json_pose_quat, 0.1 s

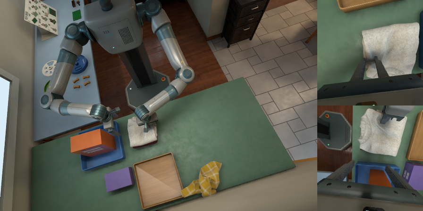R 589 -188 183, 0 0 -100, 100 0 0, 120. L 623 23 88, 0 0 -100, -1 -100 0, 35. Base. Camera 1002 174 1244, -40 -5 -91, 23 96 -16
{"right": {"position": [0.589, -0.188, 0.183], "rotation": [0.001, 0.708, 0.706, 0.002], "gripper": 0.120}, "left": {"position": [0.623, 0.023, 0.088], "rotation": [0.001, -1.000, 0.003, 0.001], "gripper": 0.035}, "base": [0.000, 0.000, 0.000]}

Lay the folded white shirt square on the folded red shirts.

{"right": {"rotation": [0.002, 0.708, 0.706, 0.002]}, "left": {"position": [0.623, 0.024, 0.088], "gripper": 0.031}}
